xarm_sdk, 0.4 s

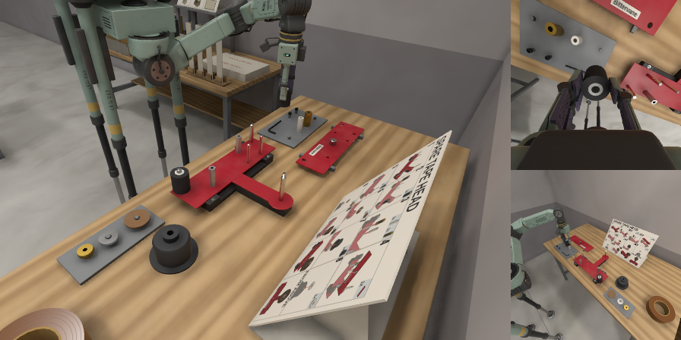R 619 231 168, 0 1 -100, 56 -83 -1, 42. Base. Camera 1178 -444 522, -56 56 -61, 68 73 5
arm.set_servo_cartesian([619.0, 230.9, 168.3, -179.7, -0.4, 33.8])
arm.set_gripper_position(299)
base.move(0.0, 0.0, 0.0)

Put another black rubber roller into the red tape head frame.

arm.set_servo_cartesian([615.4, 148.3, 168.3, -180.0, -0.1, 33.8])
arm.set_gripper_position(216)
